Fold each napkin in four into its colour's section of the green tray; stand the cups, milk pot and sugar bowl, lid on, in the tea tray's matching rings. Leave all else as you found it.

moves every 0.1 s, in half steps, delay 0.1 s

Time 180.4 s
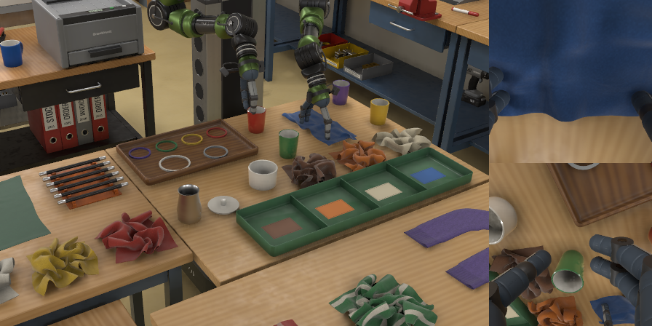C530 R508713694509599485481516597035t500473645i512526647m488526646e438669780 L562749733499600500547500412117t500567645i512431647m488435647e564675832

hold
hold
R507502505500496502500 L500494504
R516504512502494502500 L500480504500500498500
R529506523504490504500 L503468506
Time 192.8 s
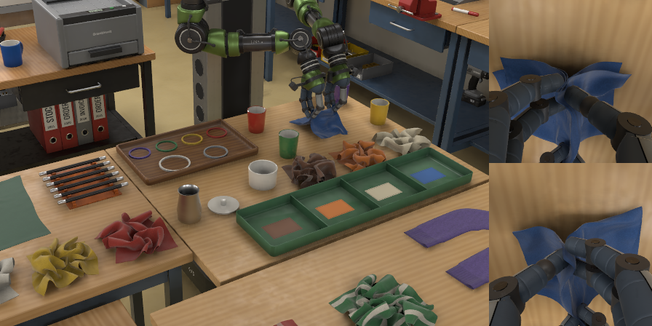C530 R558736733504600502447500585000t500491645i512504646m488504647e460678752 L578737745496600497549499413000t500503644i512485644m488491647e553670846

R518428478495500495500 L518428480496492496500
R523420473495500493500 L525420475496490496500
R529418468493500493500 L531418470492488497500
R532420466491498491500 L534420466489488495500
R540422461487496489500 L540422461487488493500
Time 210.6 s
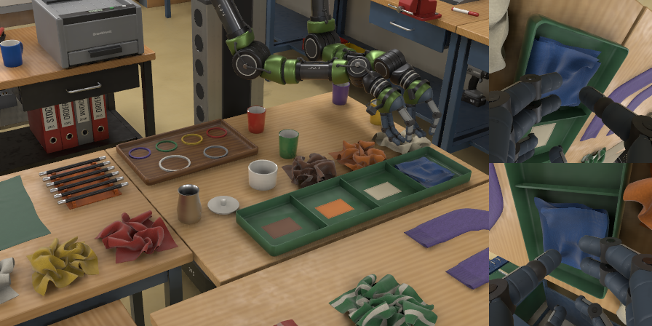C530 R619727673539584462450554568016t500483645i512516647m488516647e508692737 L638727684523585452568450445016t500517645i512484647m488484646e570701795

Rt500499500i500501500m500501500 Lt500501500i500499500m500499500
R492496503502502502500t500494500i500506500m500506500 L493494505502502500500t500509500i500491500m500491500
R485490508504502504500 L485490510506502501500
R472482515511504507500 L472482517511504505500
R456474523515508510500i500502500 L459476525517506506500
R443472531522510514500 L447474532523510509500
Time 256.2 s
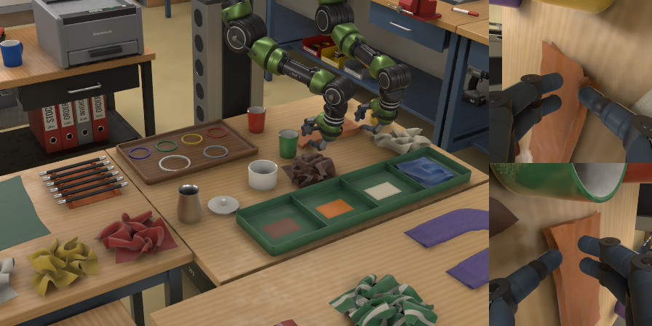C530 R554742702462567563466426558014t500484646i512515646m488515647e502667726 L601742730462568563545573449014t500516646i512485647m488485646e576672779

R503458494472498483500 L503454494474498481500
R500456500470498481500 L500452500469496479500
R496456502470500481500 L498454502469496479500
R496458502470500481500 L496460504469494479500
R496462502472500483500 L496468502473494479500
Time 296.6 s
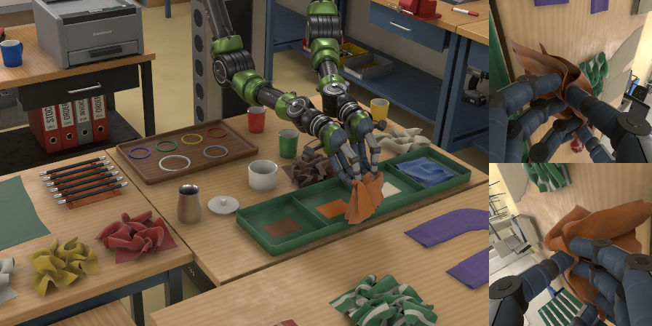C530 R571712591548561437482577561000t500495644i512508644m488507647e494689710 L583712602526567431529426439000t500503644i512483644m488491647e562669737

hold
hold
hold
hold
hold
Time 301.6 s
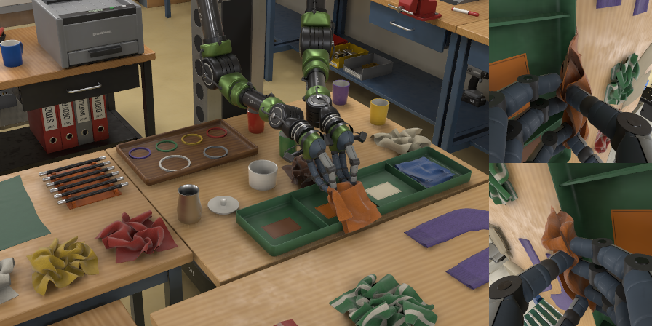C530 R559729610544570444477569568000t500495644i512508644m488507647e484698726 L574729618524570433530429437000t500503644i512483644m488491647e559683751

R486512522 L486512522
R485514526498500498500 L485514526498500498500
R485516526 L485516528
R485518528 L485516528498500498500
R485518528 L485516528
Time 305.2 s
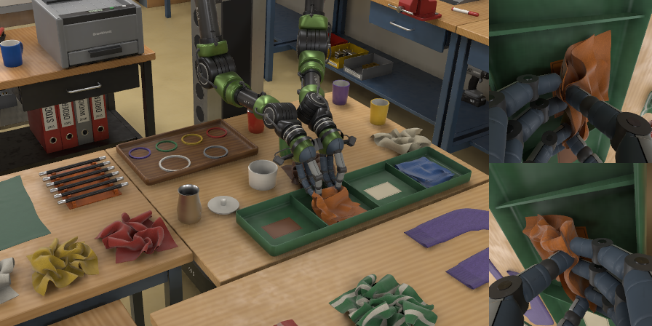C530 R552740621535583457472553580000t500495644i512508644m488507647e480700732 L566740630516582446537444426000t500503644i512483644m488491647e557687758

R502508498528502515500 L500508496526500515500
R502508496528502515500 L502510496526500517500
R504508496528504515500 L504508496526500517500t500486492
R504510496526504513500 L504510498526500515500
R504508498521504512500 L502508498522500514500
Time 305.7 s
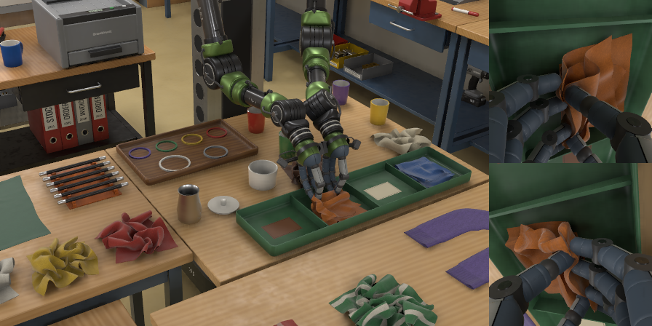C530 R552743620525594475469532589000t500495644i512508644m488507647e485697724 L566743629506593463542464417000t500503644i512483644m488491647e559682750

R502506498517502510500 L502506500515500510500
L502502500509500507500
hold
hold
L500498504
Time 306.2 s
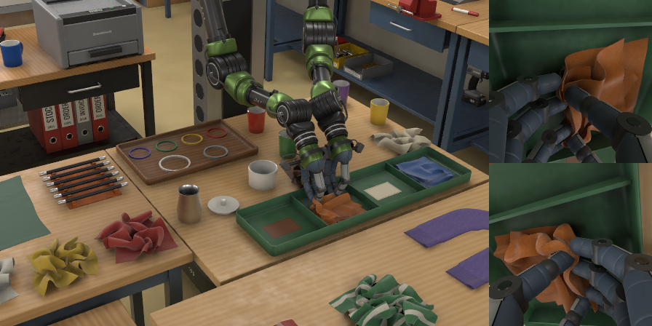C530 R552744620520597484468522592000t500495644i512508644m488507647e488694718 L566744628501596471544474414000t500503644i512483644m488491647e560677744

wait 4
R502500502
hold
hold
hold
R498496504496500496500 L500496504496500496500
R499494506489500493500 L501494506491500493500
R497492508481498490500 L497492510482500488500
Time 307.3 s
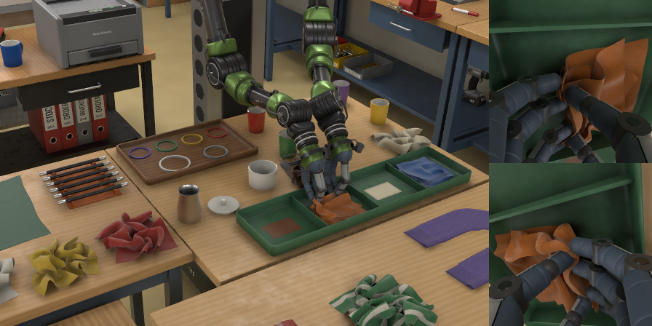C530 R552745620521596483468523592000t500495644i512508644m488507647e489694718 L566744628501596471544473414000t500503644i512483644m488491647e560677744

R497488510474498487500 L497488510476500485500
R495488513470498483500 L496488515470500483500
R495486513468498482500 L495484513468500482500
R493486513468498482500 L493484513468500482500
R493484513468496482500 L495484513470500481500
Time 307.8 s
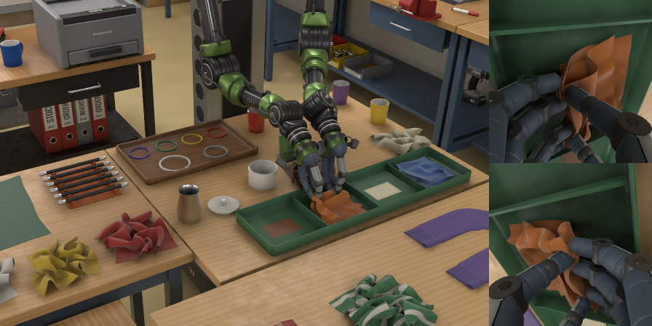C530 R552742621530589467471542586000t500495644i512508644m488507647e483698727 L566742630511589455540454421000t500503644i512483644m488491647e558684753

R495488511472496485500 L495488511474502483500
R497490508479498488500 L495490511478502486500
R499494506
R498494504492500497500
R500496504496500498500
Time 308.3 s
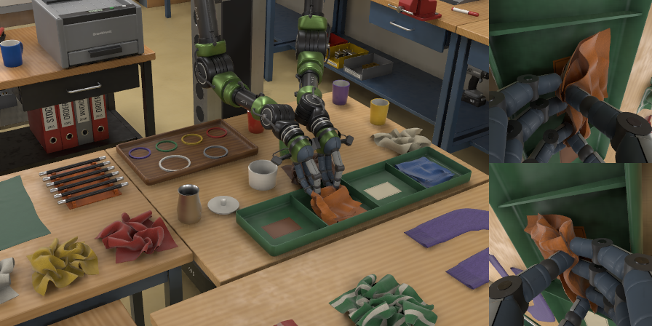C530 R551740622538580454474557578000t500495644i512508644m488507647e478700734 L565740631518579442535440428000t500503644i512483644m488491647e557689760

hold
R500498502
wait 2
Rt500509495i500497499m500490495 Lt500492495i500504499m500511495
Rt500498499i500502501m500500498 Lt500504499i500502501m500501498
Rt500491501i500506502m500507499 Lt500513501i500501502m500495499
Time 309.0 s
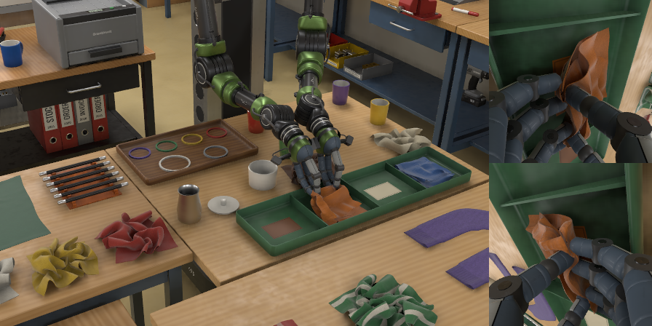C530 R551740622538580453474558577000t500495644i512508644m488507647e478701735 L565740631519579442534439429000t500503644i512484644m488491647e557689761

Rt500489501i500506502m500508500 Lt500514502i500501502m500493500
Rt500490502i500505502m500509501 Lt500512502m500493501
Rt500496501m500504501 Lt500505501m500496501
Lt500501500
Lt500499500
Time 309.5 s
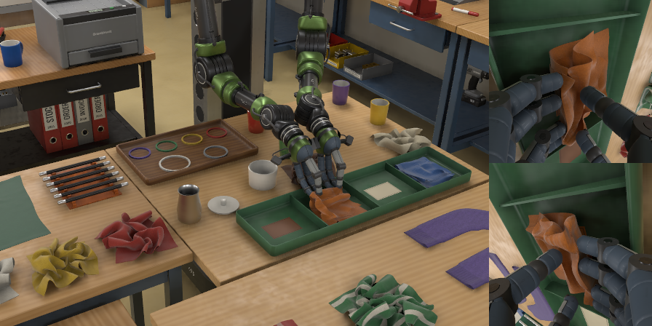C530 R551740622538580453474558577014t500484646i512514647m488515647e478701735 L565740631519579442534439429016t500518645i512485646m488484647e557689761

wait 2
R499494506 L499494506
R495488511 L495488511
R492480517502500500500 L492480517
R488474521502500502500 L488472521502500502500
R487466524504500504500 L487464524504500504500
R485460524506500503500 L489458525506500503500
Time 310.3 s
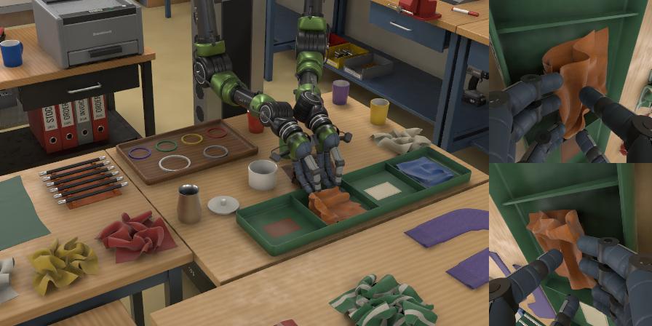C530 R550738624538580453474558577013t500484646i512514647m488515647e477701736 L564738633519579442535439429015t500517645i512485646m488484647e556691763

R482452520509500505500 L493454525507500505500
R480450516509500505500 L497450525509500505500
R478450515509500505500 L499450528509500505500
R476452515509500505500 L502452530509500505500
R474454515509500507500 L502454534509500505500
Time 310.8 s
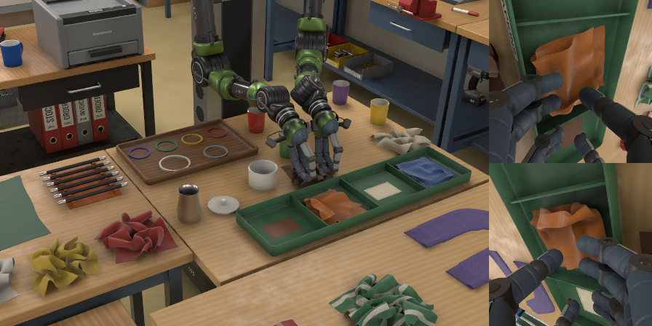C530 R546729628536583458472553580013t500484646i512514647m488515647e475701738 L563729637516582446537444426015t500517645i512485646m488484647e557693767

R472456515509500505500 L502456534509500505500
R469460514509500505500 L502462536509500505500
R469466514507500505500 L504466534509500505500
R475474511506500503500 L503474530
R481480510504500504500 L503480522504500504500
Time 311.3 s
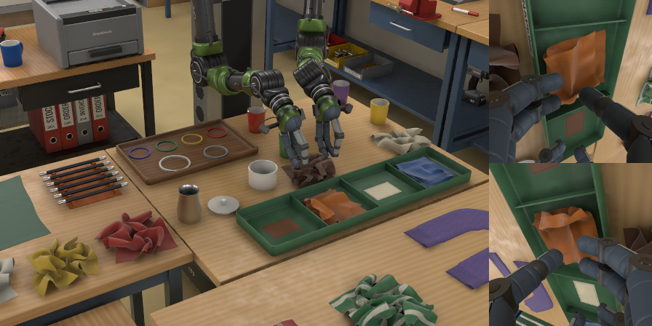C530 R541721630533587462471547583013t500484646i512514647m488515647e475702739 L563721644513586451539450423015t500517645i512485646m488484647e557694770

R487488508 L502488516
hold
hold
hold
hold
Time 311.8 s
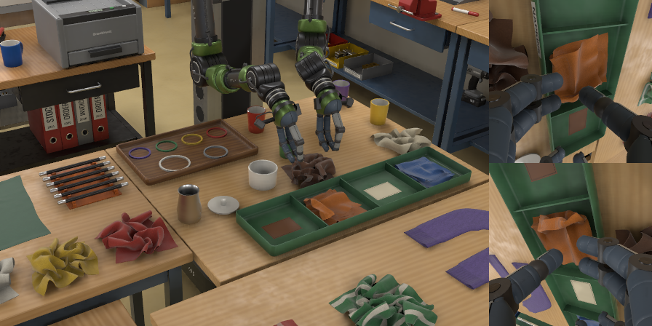C530 R538719631531588464470545584013t500484646i512514647m488515647e474702739 L563719647512587453539452422015t500517645i512485646m488484647e558695772

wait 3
L500500500
hold
hold
L500498502
hold
hold
R507498511502498502500t500494500i500507500m500506500 L508498513502498500500t500505500i500494500m500495500
R517498522502496504500 L519498524504496502500
R529498541505494505500 L533498540507494505500t500505500
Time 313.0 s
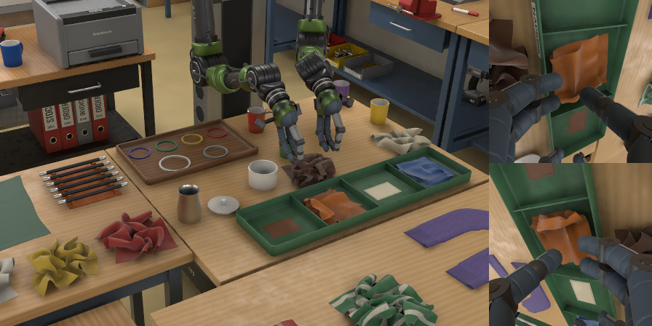C530 R538719631531588465470545584015t500483646i512515647m488515647e474702739 L564719646512587453539452422016t500517645i512484646m488484647e558695772

R539498556507494509500 L547498555511492507500
R551496571509492511500i500501500 L559496570513490509500
R560496582512492513500 L568498581515488510500
R565498587514490513500 L573496586517486510500
R565496591514490514500 L575498588518486512500
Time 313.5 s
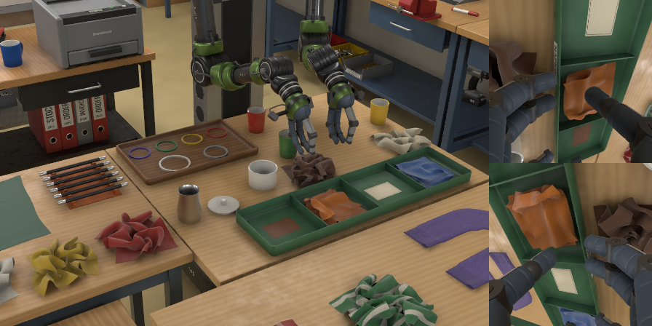C530 R546719642528591470463539585025t500478646i512521647m488521647e475702740 L573719657511591459546459421026t500522645i512479646m488479647e560697778

R565496591514490514500 L575498588518486512500
R565498593514490514500 L575498588517486510500
R565500593514488513500 L575498588517484510500
R567500595513488511500 L575498588517482508500
R567500595513488509500 L575500588517480508500
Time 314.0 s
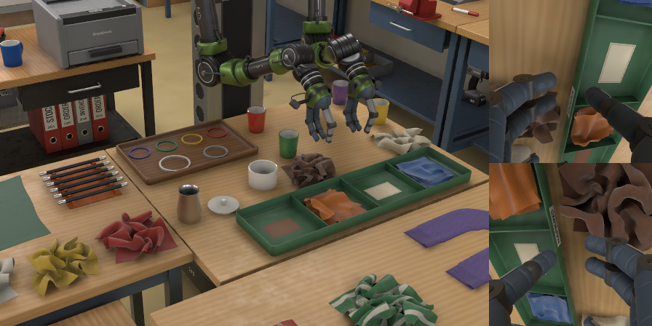C530 R559719660520596480454527585025t500478646i512521647m488521647e480701740 L588719674507595471556472422026t500522645i512479646m488479647e564700785

R570500597513490507500 L575502588517480506500
R568504597513490507500 L575504588517480506500
R570504597513490507500 L575506588517480506500
R570506597513490507500 L575506586515480504500
R570508597513490507500 L575508586515478504500
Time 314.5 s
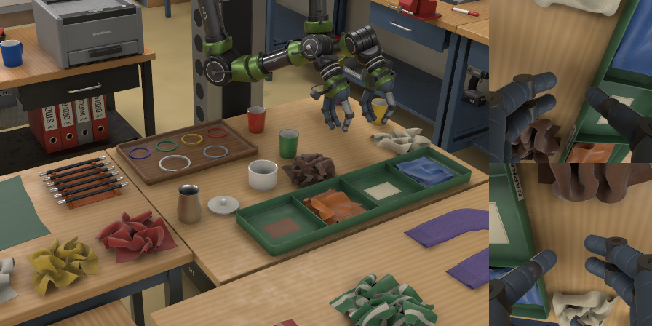C530 R574720681515598491446516583025t500478646i512521647m488521647e485700741 L604720694504599484569485429026t500522645i512479646m488479647e566701791

R568510597513490507500 L573510586515478504500
R566512595513490507500 L572512584517478506500
R565512593515488506500 L568512583517480506500
R565514591515488506500 L566514583517480506500
R565518591515490506500 L564518583515482506500
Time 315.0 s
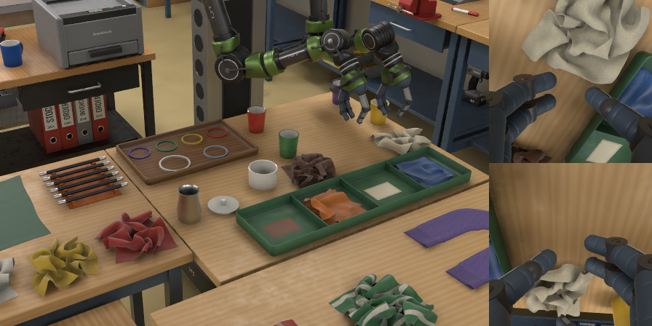C530 R588722700511599500440506580025t500478646i512521647m488521647e494698741 L619722711502600494579495438026t500522645i512479646m488479647e568701795

R565526591513490507500 L564526585515482506500
R565538593513490507500 L565538587515484506500
R565550591513490507500 L563552589515486506500
R556564580515490506500 L555564578515488506500
R546574565513492505500 L544574563515490506500
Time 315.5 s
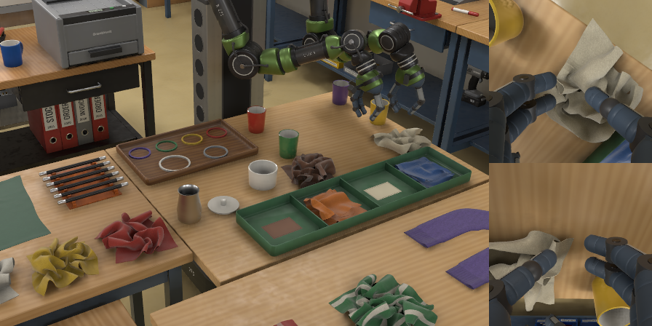C530 R601730718505599510434496575025t500478646i512521647m488521647e503695743 L632729728497600504585505448026t500522645i512479646m488479647e569702799

R527580543510494503500 L527578541510492503500
R513578523 L511578523
R503568508 L501568508504498500500
R498554502 L498554502
R498536500 L498534500
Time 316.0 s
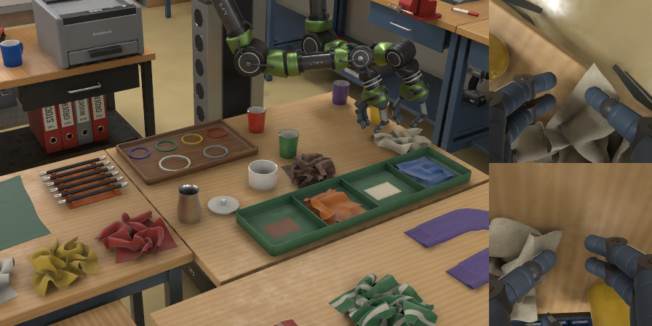C530 R606745725503599516432490573025t500478646i512521647m488521647e507693744 L637745734494599510587510452026t500522645i512479646m488479647e568702801

R498518500500500500500
L498506500
hold
hold
hold
hold
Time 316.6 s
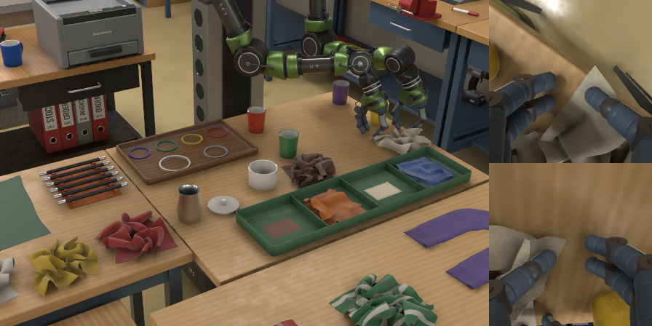C530 R606748725502599516432490573025t500478646i512521647m488521647e507693744 L637748734494599510587510452026t500522645i512479646m488479647e568702802

hold
R496498500 L496498500
R494498501
L496498498
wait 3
R498500500
R498502500 L496500502
R498504500 L496504502
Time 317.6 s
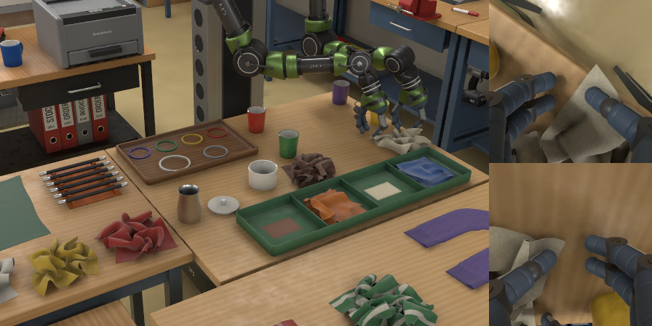C530 R605748725503599516432490573025t500478646i512521647m488521647e507694744 L636748734494599510587510452026t500522645i512479646m488479647e568702802

R498504500 L496506502
R498504502 L498508502
R498506502t500499500 L496508502
L496510502
hold
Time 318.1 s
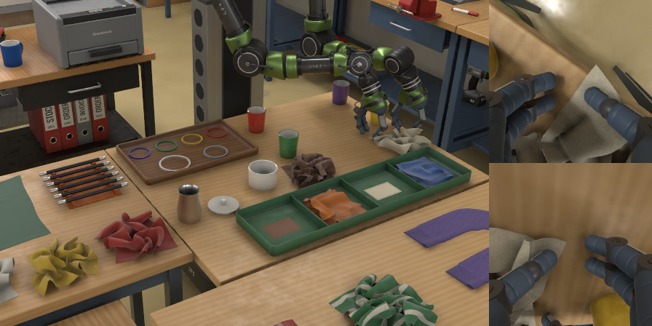C530 R606749725503599515432491573025t500479645i512521647m488521647e507693744 L636749734495599510587510452025t500522645i512479646m488479647e568702802

L496508502
Lt500501501
Rt500498501
hold
R496504502t500497501 Lt500502502
hold
R490504499 L492506499
R483504496t500497501 L485506496500502504500t500503501
R471504491500502502500 L477506493500504504500t500503501
R458506489500502504500 L470506487500506504500
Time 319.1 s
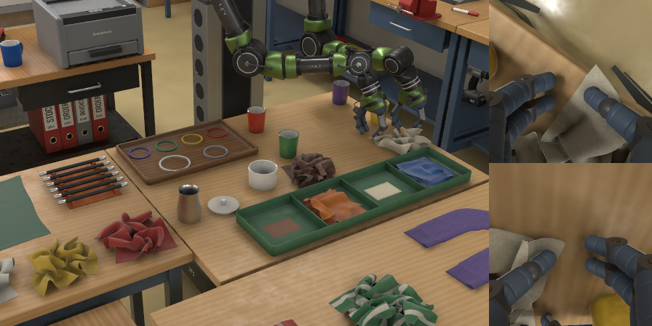C530 R605749725503599515432491573026t500478645i512521647m488521647e506694745 L636749734495599510587509452025t500521646i512479646m488479647e568702802

R446506484501504506500 L462506484502508504500
R438506483499504506500 L458506483502510504500
R431506482499506506500 L456504483502510504500
R429508482499506506500 L456504483500510504500
R429508482 L456504485500510504500
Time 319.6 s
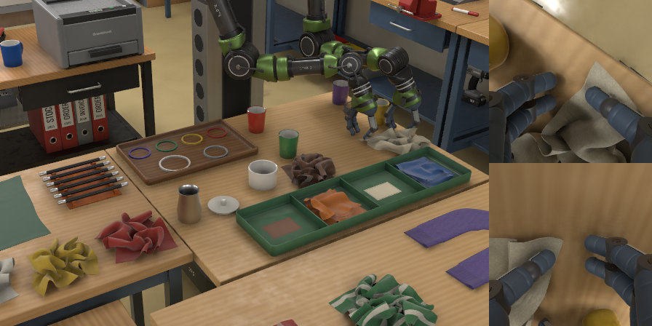C530 R596749722502599514434490574027t500477645i512521647m488521647e499697745 L630748731494599510585510448027t500523646i512479646m488479647e566702803

R430508484501504506500t500499501 L456504485500512504500
R428506484501504508500 L456504487500512504500
R428506484499506508500 L456504489500512504500t500500501
R426506485t500499501 L455504491500510504500t500500501
R425506483499506506500 L451504496500510504500t500499500
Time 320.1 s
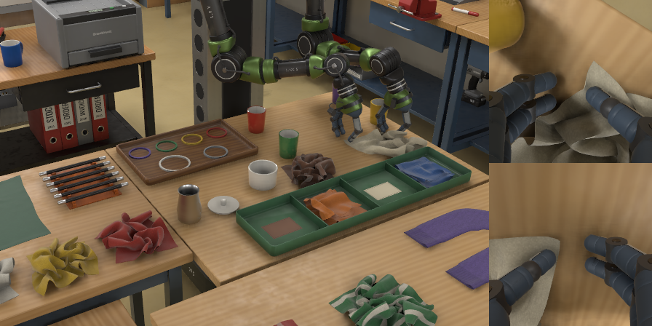C530 R583748719500599514436489576026t500478646i512521647m488521647e489700746 L622748728494599510580511441027t500523646i512479646m488479647e565703804

R423506483501506506500 L450504500500510504500
R421506483501506506500 L448504504500512504500
R422504485501506506500 L447502508500512502500
R424504487499506506500t500499500 L447500512500512502500
R426504491 L448500516500510502500
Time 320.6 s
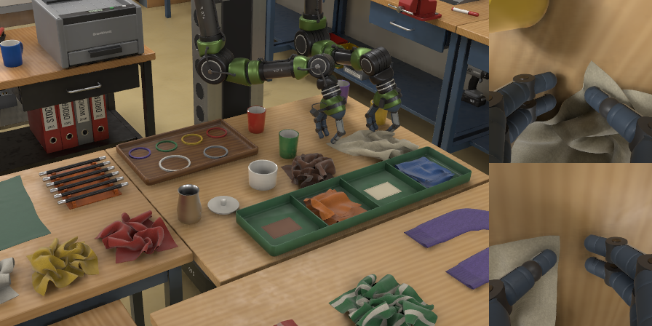C530 R569748715498599513440488579025t500478646i512521647m488521647e478702748 L613748728493599510576512436026t500522646i512479646m488479647e562703808

R431504494499504506500 L452500520500510502500
R440502501498506504500 L455500525500510502500t500500499
R447502508498506504500t500498501 L459502531500510502500
R449502514498506504500 L460502537500510502500
R452502520500506504500 L459500543500510502500
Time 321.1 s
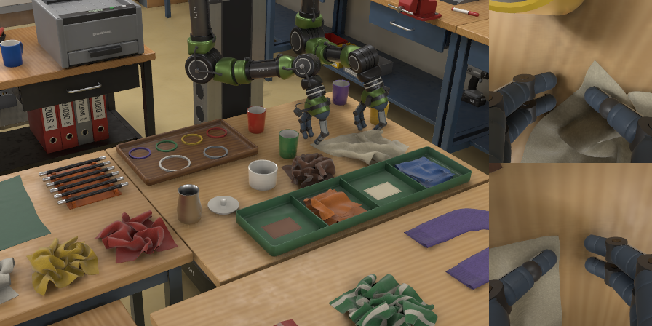C530 R557748714496599512443488581026t500478645i512521647m488521647e469703751 L604748732493599511571513431026t500522645i512479646m488479647e558703815

R452502524500506504500 L457502549500510502500
R453500528500506504500 L456504553500508502500t500500501
R455500531 L456506557500508502500
R458500535500506502500 L455510560500508502500
R460500539500506502500 L457506561500508502500
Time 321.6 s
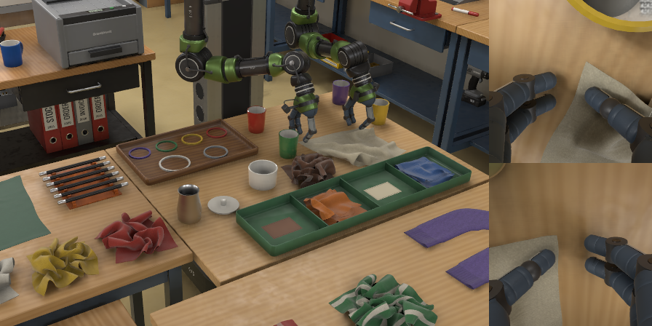C530 R548748718494599511446487583027t500477646i512521647m488521647e461703754 L596748741493599511566513426026t500522645i512479646m488479647e554701826

R460500541498506502500t500501500 L457502563500508502500
R463498543 L459500563502506502500
R465498546t500501499 L461498561502506502500
R467498546 L463498559
R467500548 L465498559
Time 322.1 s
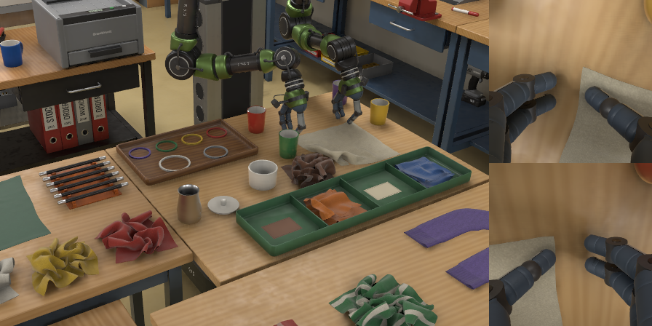C530 R541748726494599511449488585026t500477646i512521647m488521647e452702755 L588748752493599511563513423026t500522646i512479646m488479647e549697840

R466502550 L464498557
R464504553 L464500557500502500500
R464506555 L464504557
R464506555 L465506559500504500500
R466506552 L466508554
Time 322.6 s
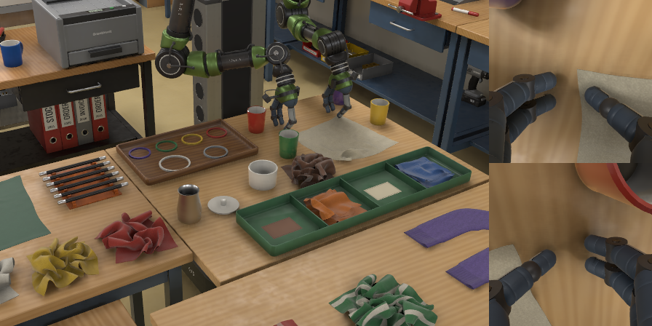C530 R534749736494599510449488585026t500478645i512521647m488521647e443700754 L581748764493599511561513422026t500522646i512479646m488479647e547691853

R467506548 L470510550
R474502539502500502500t500500501 L477508541
R479502531 L482504532502502502500
R488500520 L488504521
R493502511
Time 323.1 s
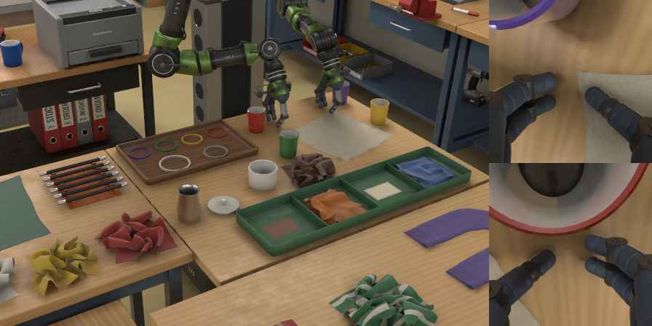C530 R528749745494599510449488585026t500477645i512521647m488521647e437698750 L576748772494599510560512421026t500522646i512479646m488479647e547684864

Rt500501500
Lt500499500
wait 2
R502496498t500501500 L498498502
R505490493 L500492500
R511480487t500501500 L502484500
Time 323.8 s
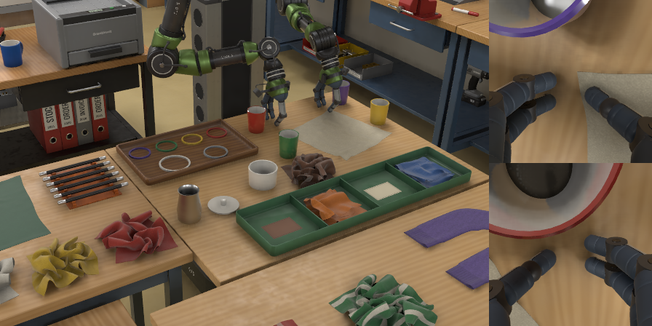C530 R528748746493599511449487585026t500478646i512521647m488521647e437698750 L575748774493599511560513421026t500522646i512479646m488479647e548683865

R518476480500498500500 L505480495500498500500
R525480469498492498500 L507482493498496498500
R534486460496486496500t500499500 L511488489494492497500
R541492451493482495500 L514494484493488495500
R546496446491480493500 L518496482491486495500t500501500
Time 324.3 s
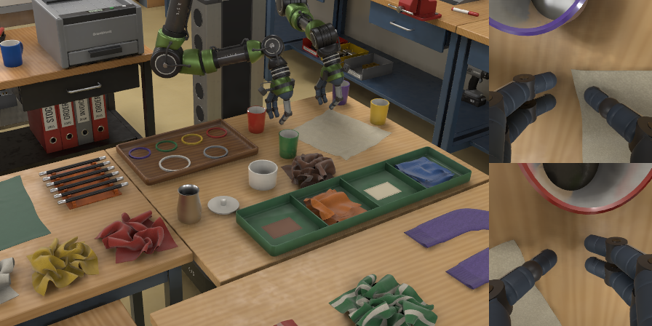C530 R532745741494599510445488583025t500478646i512521647m488521647e440699752 L576745772494599509562511422025t500522646i512479646m488479647e547684864

R548498442491478493500 L520498480491486493500
R548498442491478493500 L520498480491486493500
R542498449491478493500 L518498482491486493500
R535500458491478493500 L516500484491486495500
R523504473493482493500 L511504489493488495500
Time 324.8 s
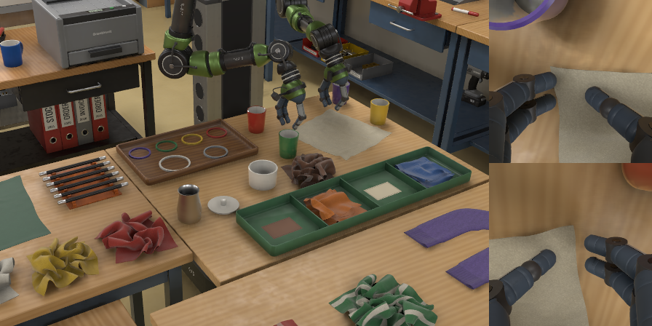C530 R541744730497600504433495574026t500478646i512521647m488521647e447700755 L580745768497600503570504428026t500522646i512479646m488479647e547685863

R512510484493486495500 L505508493
R503516494 L502514498
R500522498498496498500 L500518500498498498500
hold
hold
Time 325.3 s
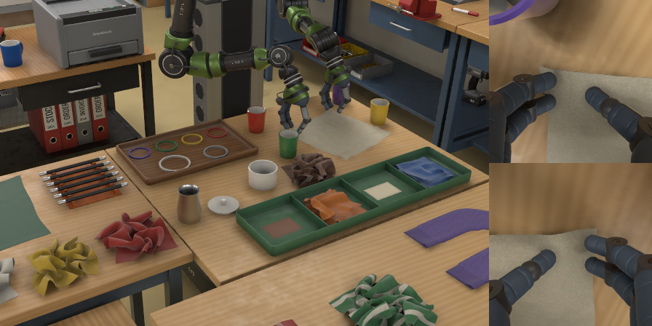C530 R544747727499600500427499568026t500478646i512521647m488521647e447701755 L581747767499600500573501431026t500523646i512479646m488479647e548685862

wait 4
R500500500
R502502500 L500502500
hold
hold
hold
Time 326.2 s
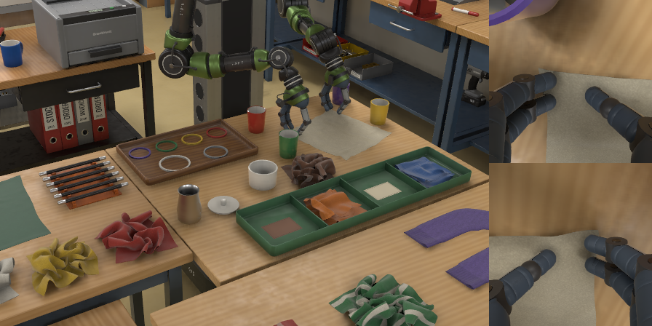C530 R544748727500600500427500569026t500478646i512521647m488521647e447701755 L581748767499600500573501431026t500523646i512479646m488479647e548685863

hold
R498502500 L498502502
L496502504
R498504500 L495504505
hold
R500502500
hold
